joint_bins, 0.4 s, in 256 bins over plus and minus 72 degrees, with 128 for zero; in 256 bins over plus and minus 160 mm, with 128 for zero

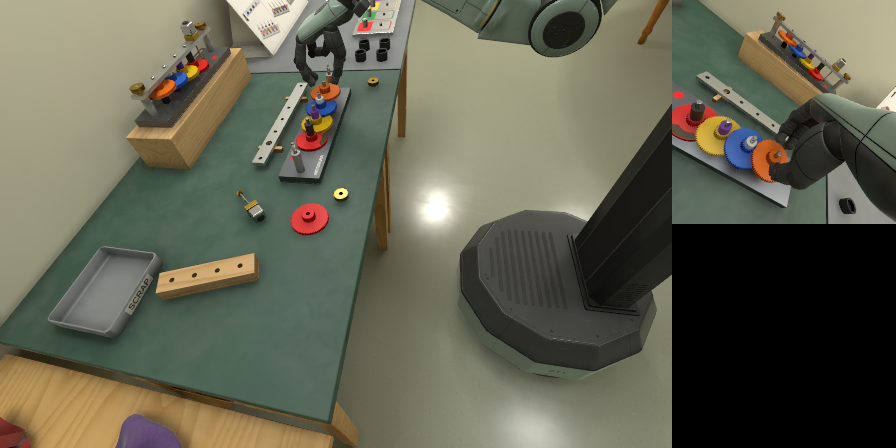R joints 9 17 99 5 -77 -6, 689 -55 910, 5 0 -100, 100 -3 5, 33, tips 20 30 149, 31 82 150, 8 82 150, -14 48 80. Torso joints 680. Base. Camera 450 665 1310, 24 -58 -78, -97 -20 -15

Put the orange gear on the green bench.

128 127 127 128 130 128 73 128 128 128 128 128 128 128 128 128 128 128 128 128 128 128 128
